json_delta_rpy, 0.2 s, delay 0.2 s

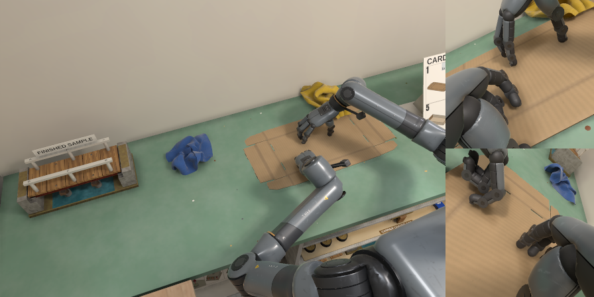R 645 -125 17, 2 2 -100, 18 98 2, 89, tips 17 -6 123, 28 99 125, 6 100 124, -17 99 121. L 520 -35 2, 0 -26 -97, -100 6 -2, 30, tips 16 -15 108, 27 -78 109, 6 -44 75, -13 -40 67. Camera -50 464 1027, 60 -19 -77, -38 -92 -7

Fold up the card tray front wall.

{"right": {"grip": 0.89}, "left": {"position": {"x": -0.5, "y": 0.2, "z": 2.3}, "grip": 0.15, "thumb": {"thumb_x": 0.1, "thumb_y": -0.9, "thumb_z": -0.9}}}
